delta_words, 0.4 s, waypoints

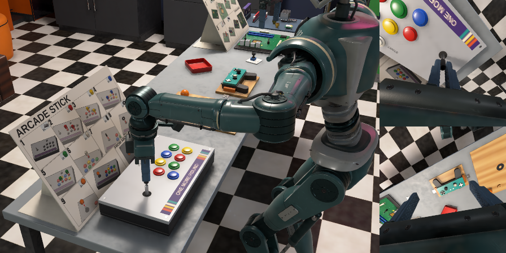R 309 482 1547, 0 100 0, -59 0 -81, 110. L -104 657 829, 0 100 0, 11 0 -99, 11. Base. Camera 1629, 1 53 85, 100 -1 0

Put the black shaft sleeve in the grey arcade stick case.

L down 11 away 1 close 11 B500500500
